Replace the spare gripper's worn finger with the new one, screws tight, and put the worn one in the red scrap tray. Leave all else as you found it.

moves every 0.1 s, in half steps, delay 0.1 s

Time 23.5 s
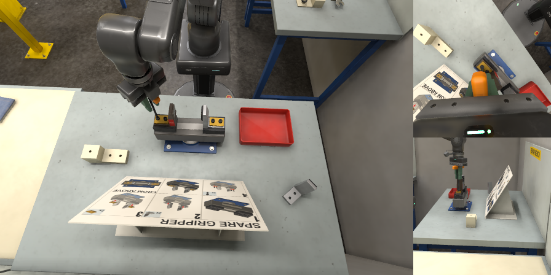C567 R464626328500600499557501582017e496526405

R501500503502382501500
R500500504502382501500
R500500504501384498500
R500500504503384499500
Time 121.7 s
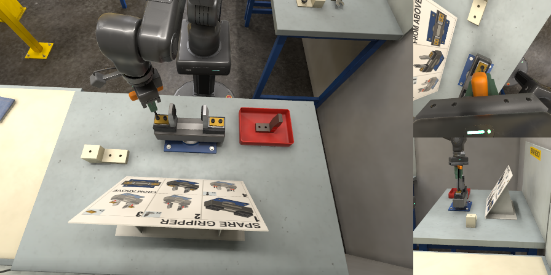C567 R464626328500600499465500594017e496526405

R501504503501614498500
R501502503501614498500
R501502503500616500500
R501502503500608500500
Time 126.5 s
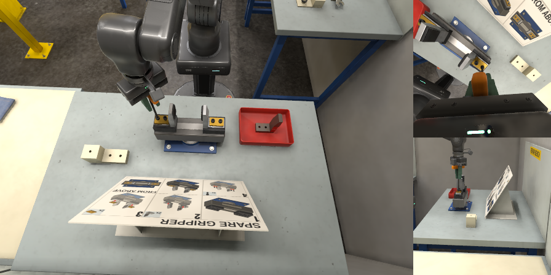C567 R465626328500600499418499443017e496526405

R499502502501620498500
R501502503502620501500
R501502503502618501500
R501502503501618498500
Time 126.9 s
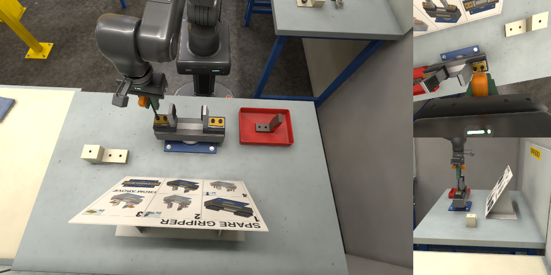C567 R465626328500600500404500529017e496526405

R501502503501618498500
R501502503500620500500
R501504503500620500500
R501504503500618500500
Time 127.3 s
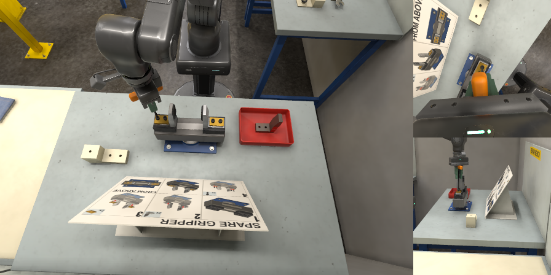C567 R464626328500600500462500593017e496526405

R500504504501618498500
R500502504498620499500
R500502504500620500500
R501500503500610500500
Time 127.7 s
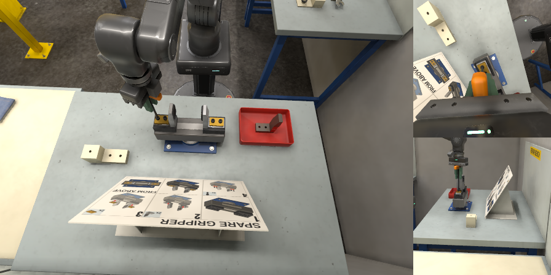C567 R464626328500600500549500587017e496526405

R501492503500568500500
R501484503500516500500
R501484503500456500500
R501494503500406500500
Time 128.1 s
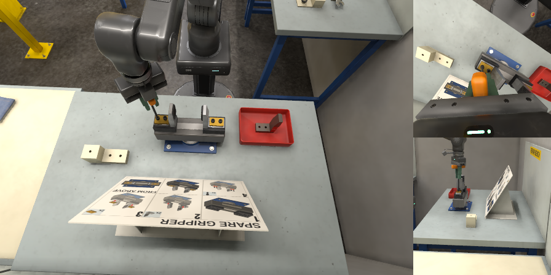C567 R464625328500600500585500553017e496526406

R502498501500386500500
R502498501500384500500
R502498501500384500500
R502498501500384500500
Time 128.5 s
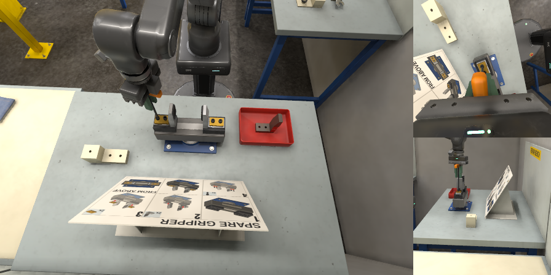C567 R464624328500600500522500598017e496526406

R502498501500384500500
R502498501500382500500
R502500501500382500500
R503500503500384500500
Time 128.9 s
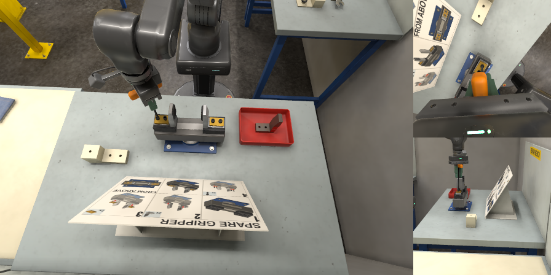C567 R464624328500600500437500578017e496526406

R503498503500384500500
R503498503500382500500
R501498503500382500500
R501498503500384500500
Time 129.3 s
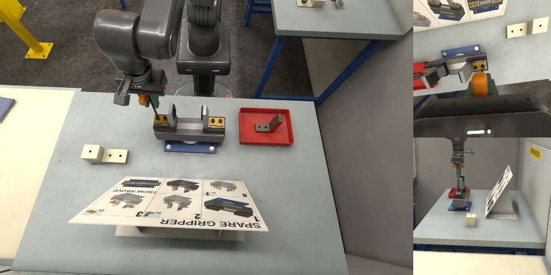C567 R465624328500600500400500500017e496526406

R500498504499384502500
R500498504499384502500
R501498503500384500500
R501500503500382500500
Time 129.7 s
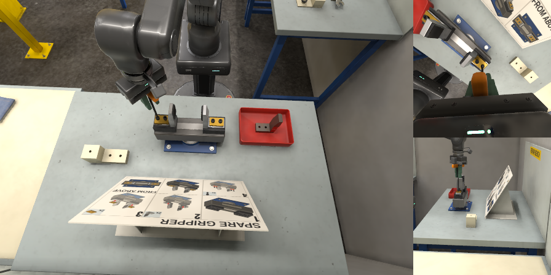C567 R465624328500600500437500422017e496526406

R501500503500382500500
R500498504500384500500
R498498504500384500500
R498498504500382500500
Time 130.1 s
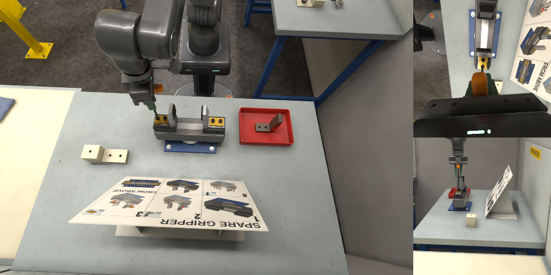C567 R465624329500600500522500402017e496526406

R499498502500382500500
R499500502500392500500
R499508502498434499500
R501514503498476499500
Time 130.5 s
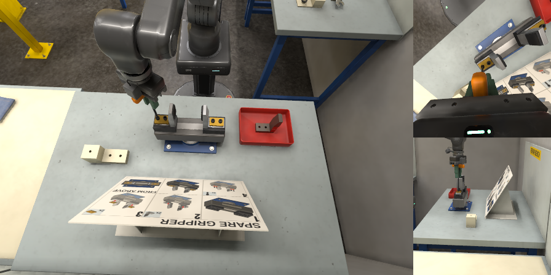C567 R465624329500600500589500454017e496526406

R501510503500496500500
hold
hold
R501502503500550500500
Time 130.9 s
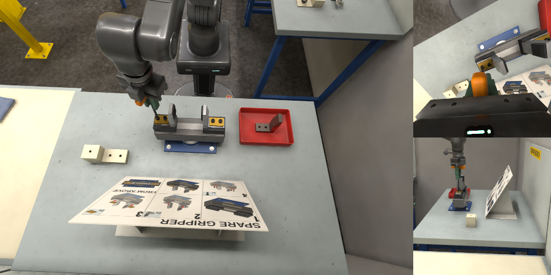C567 R465626329500600499593500463017e496526406

R501502503500600500500
R501502503501618498500
R502502501503618499500
R502502501502618501500
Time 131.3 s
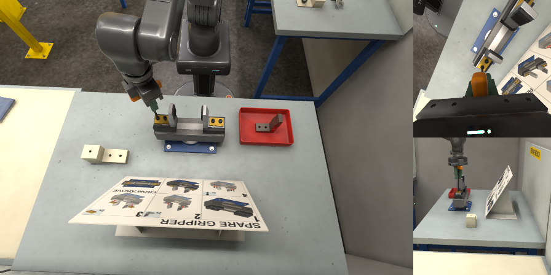C567 R465626329500600499547499412017e496526406

R502502501502620501500
R502502501500620500500
R502502501500620500500
R502502501500618500500
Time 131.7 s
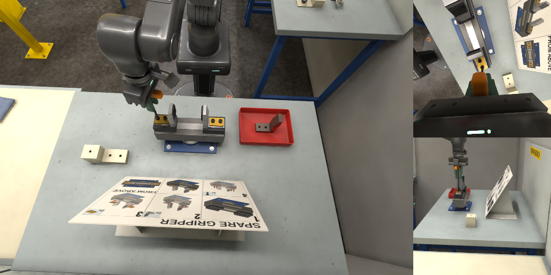C567 R465626328500600500461500408017e496526405

R502502501501618498500
R502502501501620498500
R501502503500620500500
R501502503500618500500
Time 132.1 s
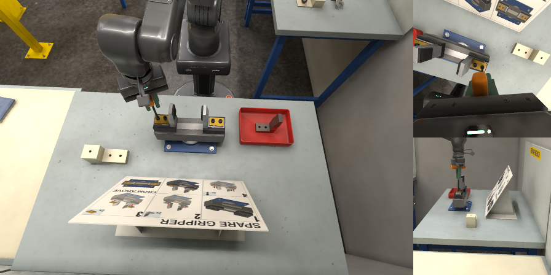C567 R465626328500600500404500473017e496526405

R501502503501618498500
R499502502501620498500
R501502503501620498500
R501502503501620498500
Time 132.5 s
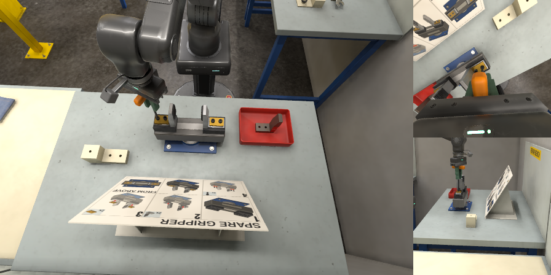C567 R464626328500600500419500558017e496526405

R501502503501618498500
R501502503501618498500
R501504503500620500500
R502502505500620500500
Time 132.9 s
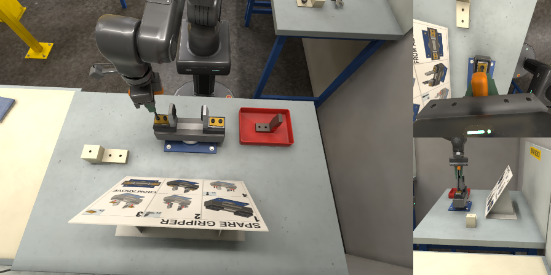C567 R464626328500600500494500600017e496526405

R502502505500618500500
R500502504501618498500
R501500503501612498500
R503492503500570500500
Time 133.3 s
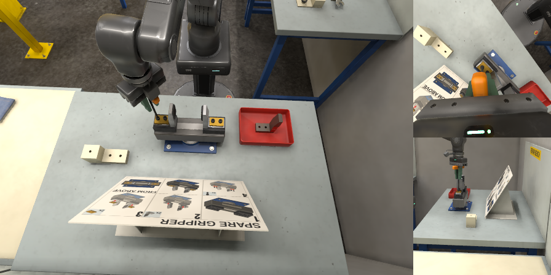C567 R464626329500600500574500567017e496526405

R503486503500516500500
R501484503500456500500
R500492500500408500500
R500498500500386500500
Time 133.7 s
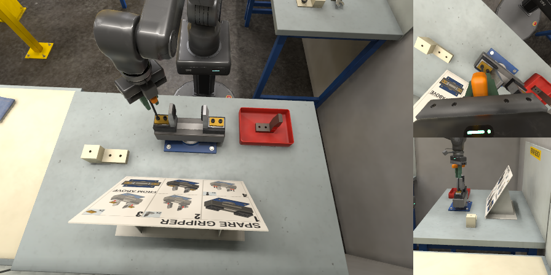C567 R464624329500600500570500571017e496526406

R502500501500384500500
R501498503500384500500
R501498503500382500500
R502498501500382500500
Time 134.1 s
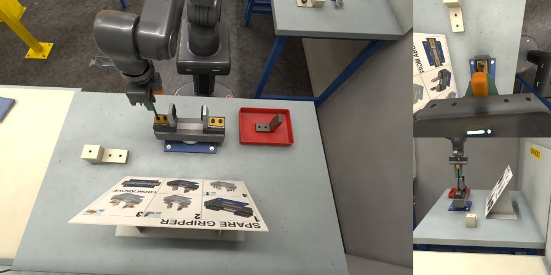C567 R464624328500600500489500599017e496526406

R502498501500384500500
R504498502500384500500
R503498503500384500500
R503500503500382500500
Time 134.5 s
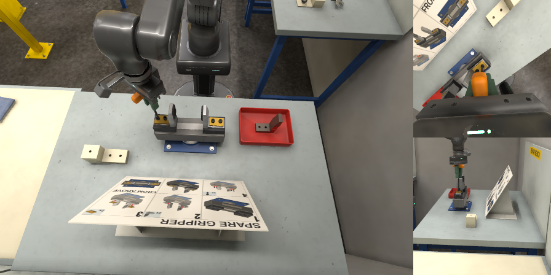C567 R465624328500600500415500553017e496526406

R501500503500382500500
R501498503499384502500
R501498503499384502500
R500498504500382500500
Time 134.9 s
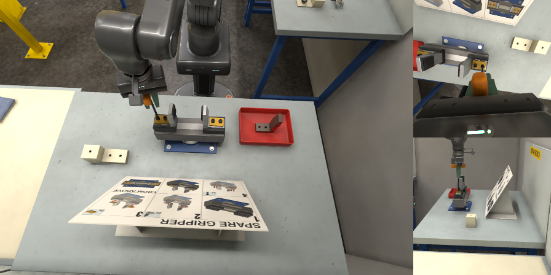C567 R465624328500600500405500467017e496526406

R500498504500382500500
R501498503500384500500
R501498503500384500500
R501498503500384500500
